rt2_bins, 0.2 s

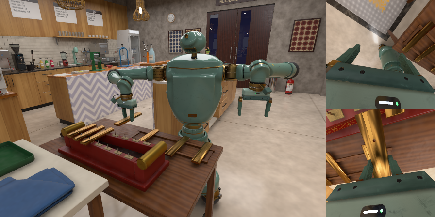R 421 -366 162, -1 0 -100, -34 -94 0, 43. L 468 299 242, -1 0 -100, 0 -100 0, 110. Base. Camera 1352 42 555, -93 -20 -32, -20 98 -3

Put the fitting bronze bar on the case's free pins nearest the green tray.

0 164 118 132 128 128 128 179 128 128 128 128 128 128 0 128 128 128
